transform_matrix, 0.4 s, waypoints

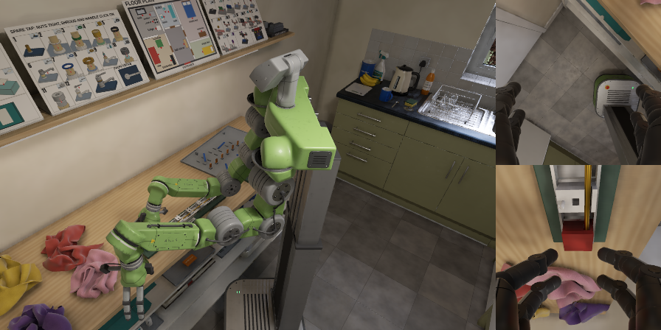R 579 46 946, 32 32 -89, -76 65 -4, 45, tips 18 -30 146, 18 30 146, -18 30 147, -18 -30 147. L 480 423 1146, 0 0 -100, 0 -100 0, 126, tips 18 74 147, 18 -74 147, -18 -74 147, -18 74 147. Base. Camera 225 993 2068, -6 -80 -60, -100 4 5
right matrix: -0.564 -0.761 0.319 0.579 -0.691 0.647 0.322 0.046 -0.451 -0.039 -0.891 0.946; gripper: 0.045; thumb: 0.018 -0.030 0.146; index: 0.018 0.030 0.146; middle: -0.018 0.030 0.147; ring: -0.018 -0.030 0.147
left matrix: 1.000 0.000 -0.002 0.480 0.000 -1.000 0.000 0.423 -0.002 0.000 -1.000 1.146; gripper: 0.126; thumb: 0.018 0.074 0.147; index: 0.018 -0.074 0.147; middle: -0.018 -0.074 0.147; ring: -0.018 0.074 0.147
base: 0.000 0.000 0.000

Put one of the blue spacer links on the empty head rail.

right matrix: -0.513 -0.809 0.287 0.560 -0.759 0.584 0.287 -0.008 -0.400 -0.071 -0.914 0.967
left matrix: 1.000 0.000 -0.002 0.480 0.000 -1.000 0.001 0.423 -0.002 -0.001 -1.000 1.146
